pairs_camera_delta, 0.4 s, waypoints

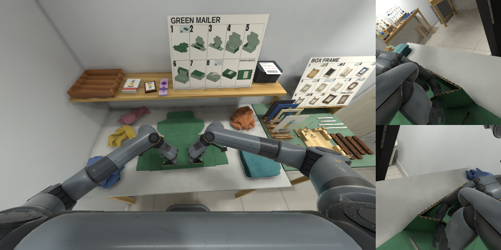R 42 190 698, 0 60 80, -89 36 -27, 0, tips 16 38 107, 24 52 108, 6 45 63, -14 42 56. L -96 197 694, 0 61 80, -93 -29 22, 0, tips 17 -37 107, 24 -52 108, 6 -45 64, -14 -43 56. Base. Head 0 53. Camera 714, 0 -60 -80

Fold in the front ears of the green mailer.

R: position x=+7 y=-8 z=+6 rotation rx=+0.0 ry=+6.4 rz=+7.7 thumb thumb_x=+0 thumb_y=-1 thumb_z=-1 index index_x=+0 index_y=+0 index_z=-1 middle middle_x=+0 middle_y=+0 middle_z=+0 ring ring_x=+0 ring_y=+0 ring_z=+0 | L: position x=-9 y=-7 z=+6 rotation rx=+0.4 ry=-6.6 rz=-8.1 thumb thumb_x=+1 thumb_y=+0 thumb_z=+0 index index_x=+0 index_y=-2 index_z=+0 middle middle_x=+0 middle_y=+0 middle_z=+0 ring ring_x=+0 ring_y=+0 ring_z=+1 | base forward=+0 left=+0 turn_left=+0.0
